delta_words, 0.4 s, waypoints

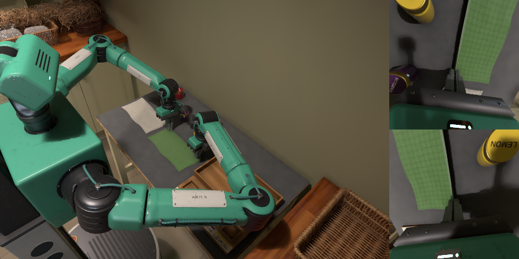R 33 844 690, -14 99 1, 76 10 64, 2. L -99 843 854, -1 99 -14, -77 -10 -63, 2. Base. Camera 863, 2 71 71, 100 -3 0

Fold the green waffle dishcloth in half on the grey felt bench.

R right 4 down 1 away 3 tipaway 0 close 1 L right 4 down 2 away 3 tipaway 0 close 1 B500500500
